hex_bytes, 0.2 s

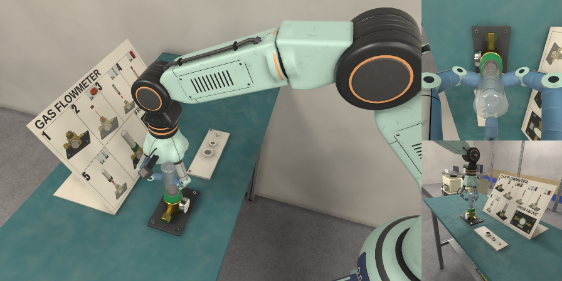R -95 574 473, 0 100 0, -66 0 75, 31, tips 0 -25 132, 20 11 132, -20 11 132. Camera 704, 0 69 72, 100 0 0

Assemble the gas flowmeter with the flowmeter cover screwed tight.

7FC8028007FF8019C9E2A800800800800800800800800800
